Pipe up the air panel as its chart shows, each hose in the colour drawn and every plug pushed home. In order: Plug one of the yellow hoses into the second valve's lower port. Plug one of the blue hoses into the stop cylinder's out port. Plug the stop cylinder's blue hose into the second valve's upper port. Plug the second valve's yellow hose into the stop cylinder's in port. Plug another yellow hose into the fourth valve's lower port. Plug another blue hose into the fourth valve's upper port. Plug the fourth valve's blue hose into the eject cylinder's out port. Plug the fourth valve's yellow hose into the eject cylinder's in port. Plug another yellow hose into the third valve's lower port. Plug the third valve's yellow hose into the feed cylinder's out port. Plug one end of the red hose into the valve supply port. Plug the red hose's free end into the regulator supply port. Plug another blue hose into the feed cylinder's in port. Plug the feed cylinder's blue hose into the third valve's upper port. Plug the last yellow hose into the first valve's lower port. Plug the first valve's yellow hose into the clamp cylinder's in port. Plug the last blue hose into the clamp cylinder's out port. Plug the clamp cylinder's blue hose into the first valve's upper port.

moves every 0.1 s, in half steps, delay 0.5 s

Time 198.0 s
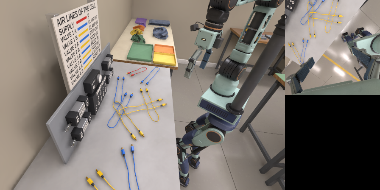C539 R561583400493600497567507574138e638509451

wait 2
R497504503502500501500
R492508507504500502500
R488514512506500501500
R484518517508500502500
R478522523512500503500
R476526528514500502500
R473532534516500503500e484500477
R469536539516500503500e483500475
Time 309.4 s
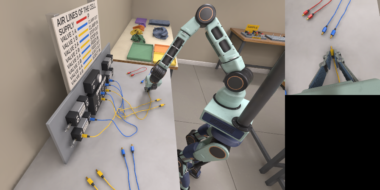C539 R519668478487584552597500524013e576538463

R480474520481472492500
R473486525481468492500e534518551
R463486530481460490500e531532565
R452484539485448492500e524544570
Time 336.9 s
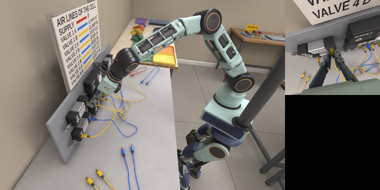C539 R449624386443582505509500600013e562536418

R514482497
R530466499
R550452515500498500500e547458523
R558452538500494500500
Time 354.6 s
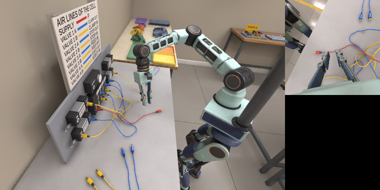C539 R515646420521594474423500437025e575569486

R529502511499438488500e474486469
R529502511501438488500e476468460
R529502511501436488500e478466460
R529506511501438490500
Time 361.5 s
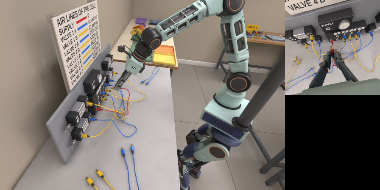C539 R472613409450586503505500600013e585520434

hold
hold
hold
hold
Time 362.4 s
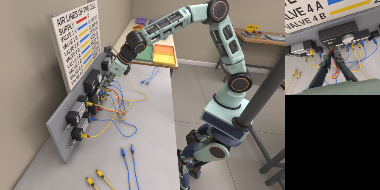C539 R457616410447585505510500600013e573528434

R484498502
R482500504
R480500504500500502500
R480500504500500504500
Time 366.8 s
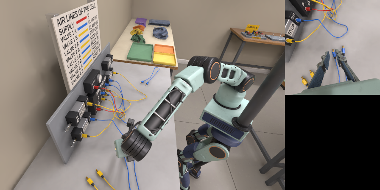C539 R488657350483585550594500533025e556565374

R502540500
R502546500
R500536500
R500524502
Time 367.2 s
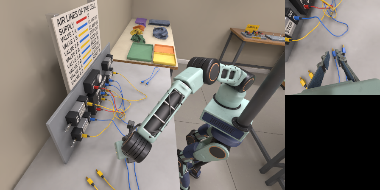C539 R488659350482585550594500534025e556566374

R500512500
hold
hold
R500506500500500500490
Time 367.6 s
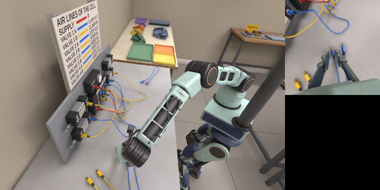C539 R488666350482585550594500534025e555569373

R500506500500500500490
R500506500500500498490
R500504500500500498492
R500504500500500500492
R500504500500500500493
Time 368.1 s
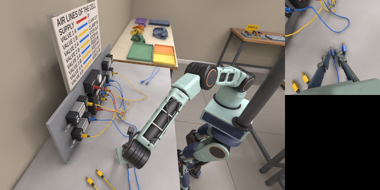C539 R488668350482585550594500534025e555571373

hold
hold
hold
hold
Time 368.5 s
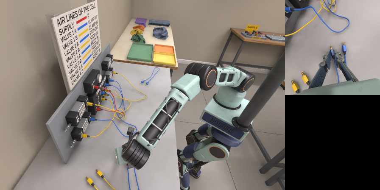C539 R488668350482585550594500534014e555571373

R502484498
R502460498500498500500
R496430498498488500500
R488410501500478500500
R477410507500464498500
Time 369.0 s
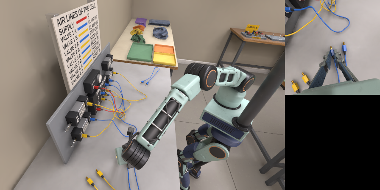C539 R488668350482585550594500534013e555571373

R467422512500450498500
R462430518500444500500e517424561
R462432518500442500500e517430567
R462434518500442500500
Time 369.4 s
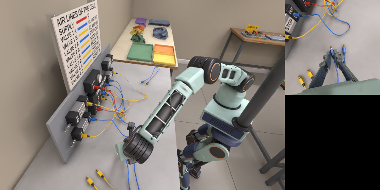C539 R487658350479585548592501539013e557565374

R462434516500442498500
R462432516500442500500
R460436516498444500500
R454448517500448500500
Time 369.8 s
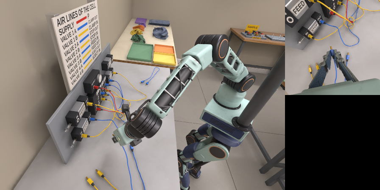C539 R480641352463585538571500570013e561549384

R443468514500460498500
R435494509500476500500
R432514507
R444518506
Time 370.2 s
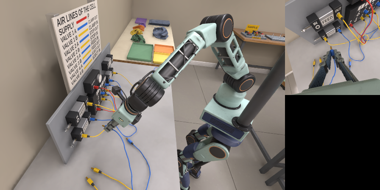C539 R472626356450585518534500594013e565536398

R462510504
R482504502
hold
hold
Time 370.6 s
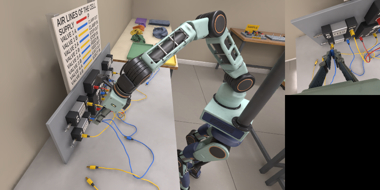C539 R459621359448585505510500600013e563536408

hold
hold
hold
hold
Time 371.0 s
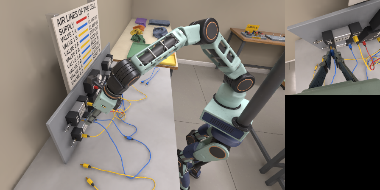C539 R452623360447585505510500599013e558542407

hold
R492500501500498500500
R486500502
R484502502
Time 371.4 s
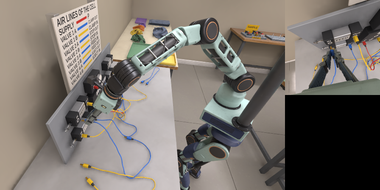C539 R453623359447585506510500599013e558542407

R484500502
R484498502
R484498502
R484500502
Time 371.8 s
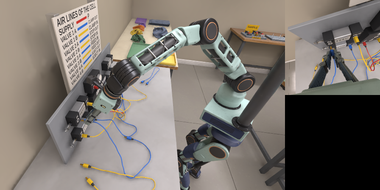C539 R451623360447585505509500600013e558543407

R480498504500500504500
R480498504
R481498506500500504500
R479498506
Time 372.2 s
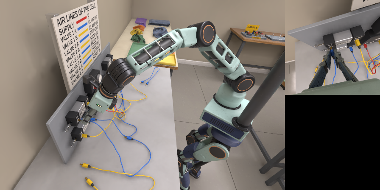C539 R448623360448585505509500600013e556545406

R477498509501500506500
R475498509
hold
R481496508
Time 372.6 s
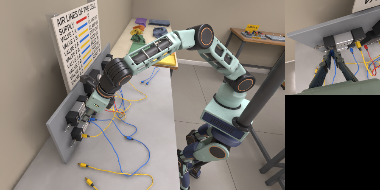C539 R446623360448585505509500600013e554548405

hold
hold
R490498505
R498498502
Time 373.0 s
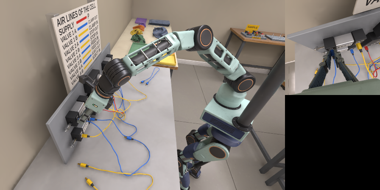C539 R445623360447585505509500600013e554549405

R500498502
R500498502500500502512e499500508
Re499502508
hold
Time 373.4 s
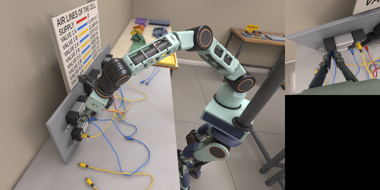C539 R445623360447585505509500600013e554549405

hold
R502498498
R514484498
R530468497
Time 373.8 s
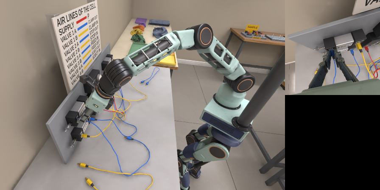C539 R445623361445584505509500600019e554548406

R558460500500502500500
R579470506500506498500
R588506517500508498500
R589544525500510498500
